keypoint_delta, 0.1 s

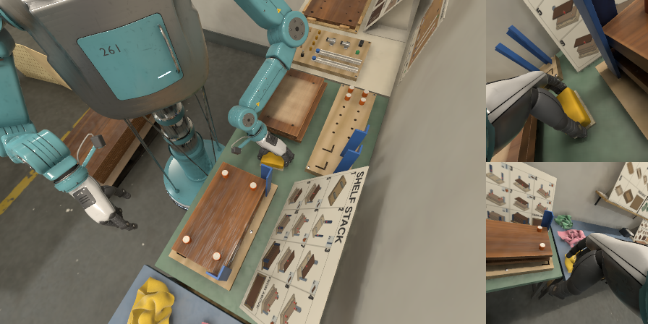R -322 586 169, 22 97 11, 40 1 -92, 47, tips 16 4 125, 16 89 125, 6 44 74. L 58 781 399, 0 100 0, -97 0 26, 78, tips 15 1 125, 24 -91 125, 6 -91 125. Base. Camera 808, -6 89 45, 100 6 0

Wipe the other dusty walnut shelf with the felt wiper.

R500500500502500496498500504t500500500i501500500m500500500 L500500500542500489460501511t501475501i499518500m500518498 B500500500
